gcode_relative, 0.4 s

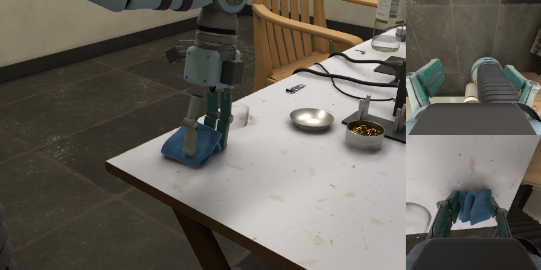R 420 -385 26, -22 -4 -97, -97 -12 22, 58. L 552 212 250, 0 0 -100, 0 -100 0, 120. Camera -106 -857 395, 66 59 -45, 67 -74 0

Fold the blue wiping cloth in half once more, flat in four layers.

T1 G91 G1 X9.1 Y1.8 Z-0.9 A-1.7 B-6.1 C0.5 S83.2
